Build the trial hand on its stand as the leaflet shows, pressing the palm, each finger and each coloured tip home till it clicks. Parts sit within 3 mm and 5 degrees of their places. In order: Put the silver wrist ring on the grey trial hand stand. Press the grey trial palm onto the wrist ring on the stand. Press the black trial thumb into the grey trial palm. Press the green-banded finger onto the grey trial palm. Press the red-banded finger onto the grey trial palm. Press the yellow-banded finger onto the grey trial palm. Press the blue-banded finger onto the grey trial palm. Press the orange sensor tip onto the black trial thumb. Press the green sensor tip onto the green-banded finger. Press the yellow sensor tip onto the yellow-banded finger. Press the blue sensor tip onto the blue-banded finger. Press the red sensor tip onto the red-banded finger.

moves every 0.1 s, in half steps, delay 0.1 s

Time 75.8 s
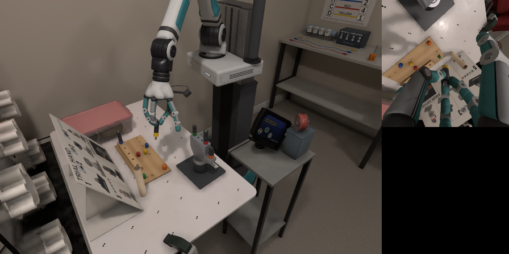C536 R469618425486593466423468445011t500488645i590471645m508511646r491512646l408470644e509504528

R594446500510500490500
R594458500520500488500
R587478499528498488500
R577502499534498487500
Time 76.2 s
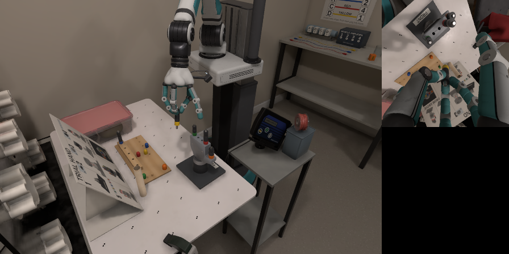C536 R489608425493596474421479442011t500488645i589471645m508511646r491512646l411471645e515503529

R561532498535500489500
R544556497531500492500
R526562499522500496500
R511552502510500498500
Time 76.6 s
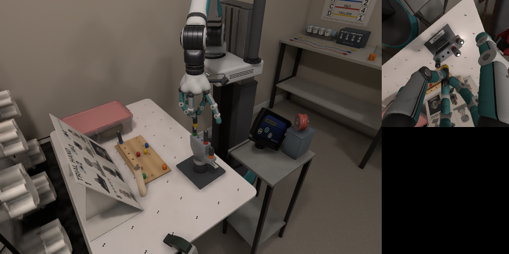C536 R501617424500600498421498439011t500488645i589471645m508511646r491512646l411471645e515510516

R503528504
hold
hold
R501498504500500502500
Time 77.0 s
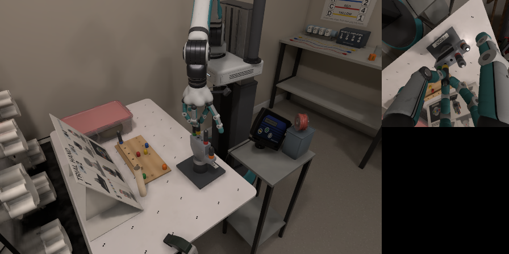C536 R502622425500600500421500439011t500488645i589471645m508511646r491512646l411471645e515511514

R503502504501500504500
R502504502499500504500
R500506502
R501508504
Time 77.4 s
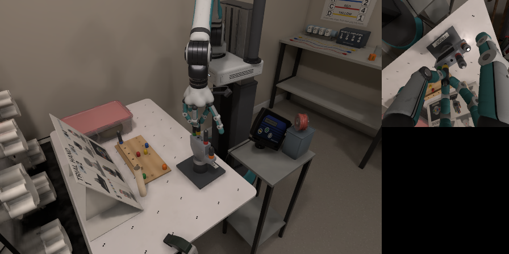C536 R502623425498600500421498439011t500488645i589471645m508511646r491512646l411471645e515511514

R501510504
hold
hold
hold
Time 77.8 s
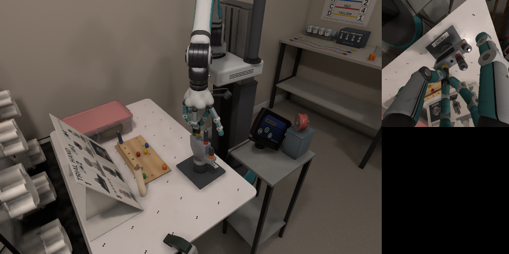C536 R502625425498600500421498439011t500488645i589471645m508511646r491512646l411471645e515512513

R500504502
R500512502
R501514504
R501514504
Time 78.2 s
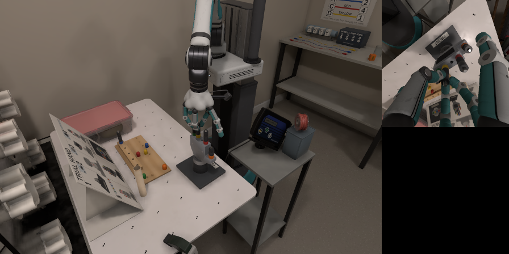C536 R502627425498600500421498439011t500488645i589471645m508511646r491512646l411471645e515512512

R501512504t500524482r514479483
R501516504
R501518504
R501514504
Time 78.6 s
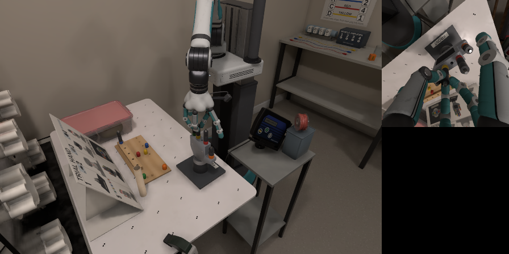C536 R502628425498600499421498439011t500488645i589471645m508511646r491512645l411471645e515513512

R501508504t500525481m486480484r514480484
R501502504
R501494504
R501490504
R501490504
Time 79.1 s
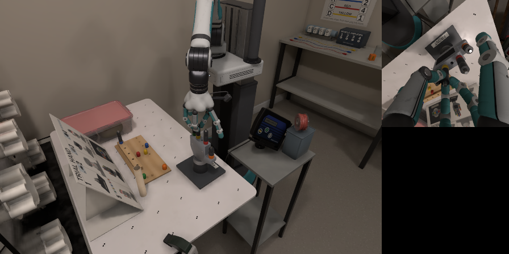C536 R502627425498600500421498439011t500488645i589471645m508511646r491512646l411471645e515512512

hold
R500490502
hold
Rt500520487m489484488r511484489
Rt500507496m496494496r504494496
R501492504t500499500m500501500r500501500
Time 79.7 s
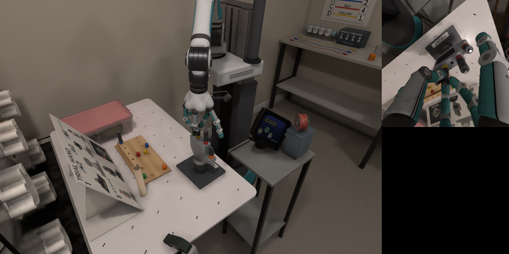C536 R502627425498600500421498439012t500487646i589471645m508512646r491513646l411471645e515512512

R501494504
R501496504t500500499m500501499r500500499
R500500502t500500499m500500499r500500499
R500498502t500498499i502500499m502502499r498502499l498499499
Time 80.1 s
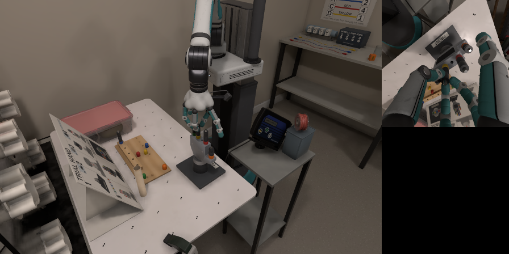C536 R502627425498600500421498439016t500485646i589471645m509513646r490514646l411471645e515512512

R501476504t500492500i509497495m505506500r495506500l491497495
R499450504498502500500t500487500i513496492m506508500r493509500l487496493
R482436512492508502500t500488501i517494488m506508501r494508501l483494489
R464434522482514504500t500493501m504506501l486495490
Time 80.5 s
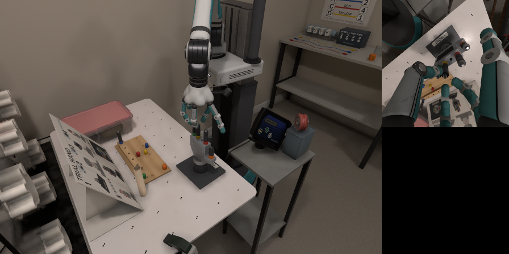C536 R500618425497600497419496441035t500474646i601468639m514520646r484521646l399467638e515509517

R447450529474518503500i510496492l490497492
R439472531470518504500i506498495l493498495
R437488531471518506500i504499497
R435496531471520506500i503499497
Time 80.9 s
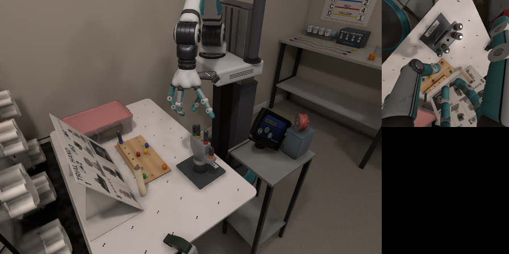C536 R488611430493597478413483455041t500471646i610464631m516523647r483523646l388464630e514502532

R425504533476526505500l499500499
R416510537482530504500
R412516538490534500500
R412518538495536495500
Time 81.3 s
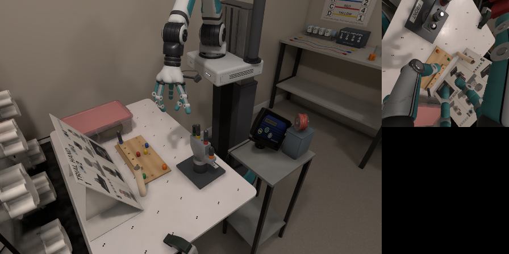C536 R470613437485593467406477477041t500471647i612463629m517523647r483524646l387464629e512500538

R412524538497536495500
R414526538497536495500i500500501
R418530537497536495500
R420530536495536495500
